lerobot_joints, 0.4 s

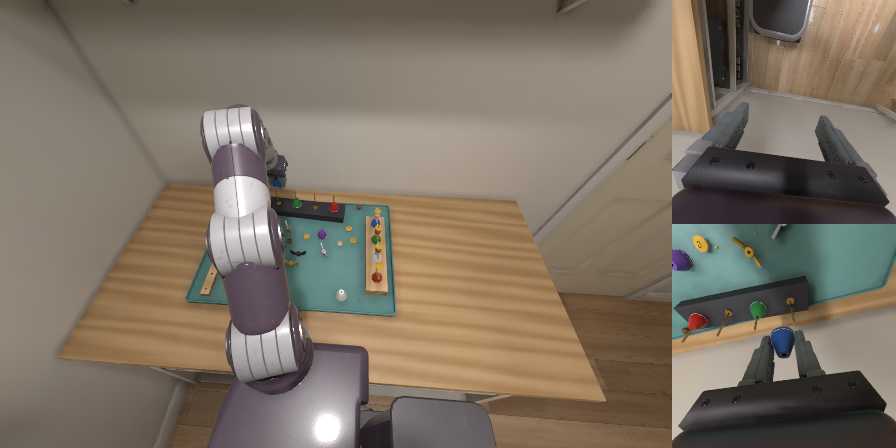R joints 74 42 11 79 -13 31 30, 185 -727 963, -3 -33 -94, 100 -7 0, 31. L joints -16 9 15 103 0 54 16, 404 88 1074, 0 0 -100, 0 100 0, 94. Torso joints 719. Base. Head -86 52. Camera -53 -78 1588, 4 -61 -79, -100 -7 0
{"right_j1.pos": 74.3, "right_j2.pos": 42.1, "right_j3.pos": 10.8, "right_j4.pos": 78.7, "right_j5.pos": -13.2, "right_j6.pos": 30.6, "right_j7.pos": 30.2, "right_grip.pos": 33, "left_j1.pos": -16.1, "left_j2.pos": 8.6, "left_j3.pos": 15.0, "left_j4.pos": 102.8, "left_j5.pos": 0.1, "left_j6.pos": 53.6, "left_j7.pos": 16.1, "left_grip.pos": 100, "t1.pos": 718.9, "forward.pos": 0.0, "left.pos": 0.0, "turn_left.pos": 0.0, "pan.pos": -85.9, "tilt.pos": 52.1}

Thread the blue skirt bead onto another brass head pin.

{"right_j1.pos": 72.9, "right_j2.pos": 47.6, "right_j3.pos": 10.0, "right_j4.pos": 73.2, "right_j5.pos": -13.6, "right_j6.pos": 31.2, "right_j7.pos": 31.7, "right_grip.pos": 30, "left_j1.pos": -16.1, "left_j2.pos": 8.6, "left_j3.pos": 14.9, "left_j4.pos": 102.8, "left_j5.pos": 0.1, "left_j6.pos": 53.6, "left_j7.pos": 16.1, "left_grip.pos": 100, "t1.pos": 718.9, "forward.pos": 0.0, "left.pos": 0.1, "turn_left.pos": 0.0, "pan.pos": -85.8, "tilt.pos": 52.1}
